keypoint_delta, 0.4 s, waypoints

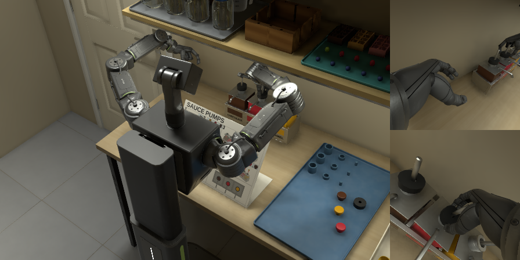R 231 1197 1587, 0 100 0, 56 0 83, 41, tips 13 11 104, 20 66 106, 5 65 106, -9 36 47, -18 35 43. L -82 1148 1778, 39 76 -51, -80 0 -60, 49, tips 13 -8 104, 20 -70 106, 5 -70 106, -8 -34 55, -18 -33 50. Base. Camera 1391, -4 66 75, 100 6 0

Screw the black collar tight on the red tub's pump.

R499499499496501493507500510t500494500i500507500m500508500r501498501l500500501 L500499499503502505495502499t500501500i500500500m500500500l500500500 B500500500
